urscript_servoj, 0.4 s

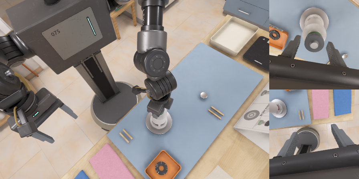R joints 144 30 -114 115 -69 30 -20, 486 -198 402, 25 7 -96, 26 -97 0, 80. L joints 129 -1 -148 93 -30 37 -151, 563 108 214, 0 0 -100, -43 90 0, 64. Torso joints 802. Base. Camera 736 -43 840, -44 17 -88, 57 81 -12
servoj([2.5157, 0.5238, -1.9872, 2.0038, -1.2001, 0.5199, -0.3553]) # right
rq_move(69) # right
servoj([2.2573, -0.0214, -2.5800, 1.6227, -0.5242, 0.6412, -2.6366]) # left
rq_move(107) # left
set_torso([0.802])
set_base([0.000, 0.000, 0.0000])

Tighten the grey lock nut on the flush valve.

servoj([2.2329, 0.0093, -2.5157, 1.6161, -0.6150, 0.6257, -2.3151]) # left
set_base([0.000, 0.000, 0.0001])
